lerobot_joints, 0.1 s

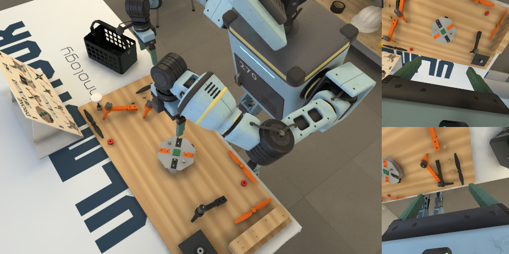R joints 52 89 -26 126 103 -90 43, 334 -386 1008, -5 20 -98, -12 -98 -19, 110. L joints 122 7 -77 76 -83 107 -109, 499 -1 1144, 0 0 -100, 0 100 0, 110. Torso joints 454. Base. Camera 815 453 1946, -37 -41 -83, -81 59 7
{"right_j1.pos": 51.8, "right_j2.pos": 89.2, "right_j3.pos": -26.4, "right_j4.pos": 126.0, "right_j5.pos": 102.9, "right_j6.pos": -89.6, "right_j7.pos": 43.1, "right_grip.pos": 100, "left_j1.pos": 121.8, "left_j2.pos": 7.5, "left_j3.pos": -76.8, "left_j4.pos": 75.9, "left_j5.pos": -82.7, "left_j6.pos": 106.7, "left_j7.pos": -109.2, "left_grip.pos": 100, "t1.pos": 453.6, "forward.pos": 0.0, "left.pos": 0.0, "turn_left.pos": 0.0}

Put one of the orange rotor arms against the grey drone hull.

{"right_j1.pos": 58.4, "right_j2.pos": 82.2, "right_j3.pos": -35.7, "right_j4.pos": 126.2, "right_j5.pos": 97.6, "right_j6.pos": -90.8, "right_j7.pos": 44.2, "right_grip.pos": 100, "left_j1.pos": 121.9, "left_j2.pos": 7.4, "left_j3.pos": -76.8, "left_j4.pos": 75.9, "left_j5.pos": -82.7, "left_j6.pos": 106.8, "left_j7.pos": -109.2, "left_grip.pos": 100, "t1.pos": 453.0, "forward.pos": -0.2, "left.pos": 0.1, "turn_left.pos": 0.0}
